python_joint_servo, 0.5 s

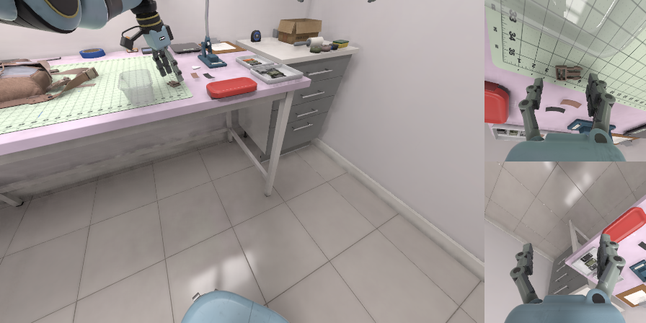R joints 88 -22 25 -2 -112 22, 630 2 229, -1 0 -100, 0 100 0, 104. L joints 67 22 30 14 -87 -42, 670 474 32, 18 -3 -98, 38 92 4, 76. Torso joints 459. Camera 150 27 238, 66 23 -72, 33 -95 0
right.servo_j([1.535, -0.388, 0.443, -0.028, -1.959, 0.377])
right.gripper.move(0.104)
left.servo_j([1.166, 0.386, 0.518, 0.245, -1.518, -0.727])
left.gripper.move(0.076)
torso.move(0.459)

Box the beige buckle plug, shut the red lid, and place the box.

left.servo_j([1.167, 0.385, 0.515, 0.242, -1.518, -0.732])
left.gripper.move(0.072)
